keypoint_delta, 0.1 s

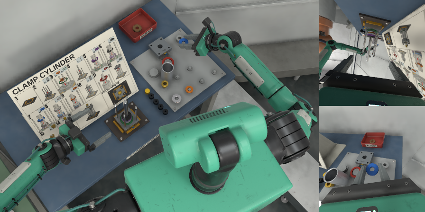R 155 1351 921, -73 57 38, 46 0 89, 38. L -167 1298 537, 72 21 66, -67 0 74, 110. Base. Camera 1436, 4 91 42, 100 -4 0

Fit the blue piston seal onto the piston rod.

R495466486502500500496500492 L500500500 B500500500
